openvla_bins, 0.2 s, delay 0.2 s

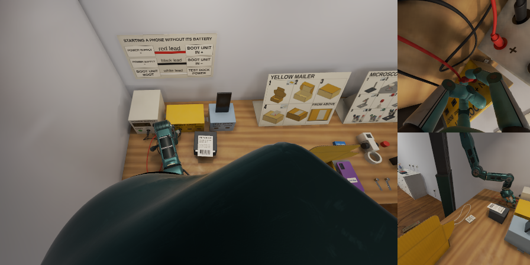R -151 11 927, -2 -18 98, -3 -98 -18, 20, tips 0 29 104, 11 6 150, -12 7 151. Base. Head -42 62. Camera 861, 0 -47 -88

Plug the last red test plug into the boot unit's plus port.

128 125 129 128 128 128 8 128 128 128 128 128 128 128 128 128 128 128 128 128 128
